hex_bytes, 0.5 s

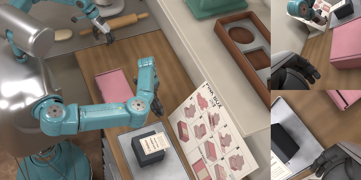R 186 1323 768, 48 21 -85, -10 98 18, 29, tips 15 25 124, 22 69 125, 4 69 125. L -88 1270 1136, 0 100 0, -89 0 47, 46, tips 15 -17 125, 21 -77 126, 4 -77 126. Base. Camera 2353, 5 83 56, 100 -6 0

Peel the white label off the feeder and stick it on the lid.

83289994A805C198E6B1C800800800800800800800800800800800800800800800850800800800800800800800800800800800800
